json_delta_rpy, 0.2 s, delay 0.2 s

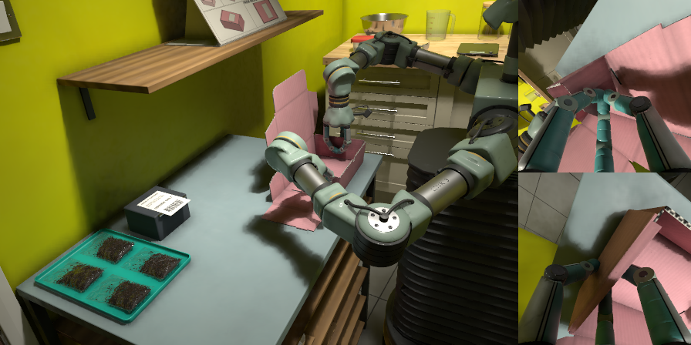R 465 9 837, 0 0 -100, 2 100 0, 3, tips 0 -15 146, 6 4 144, -4 4 145. L 433 250 848, -7 -70 -71, 7 71 -70, 0, tips 0 5 147, 6 -4 146, -5 -4 147. Base. Camera 87 1147 1413, 45 -75 -48, -88 -47 -8

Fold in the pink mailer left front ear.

{"right": {"grip": 0.09}, "left": {"position": {"x": -5.1, "y": -12.6, "z": 0.1}, "rotation": {"roll": 0.5, "pitch": 0.0, "yaw": -2.7}, "grip": 0.18}}
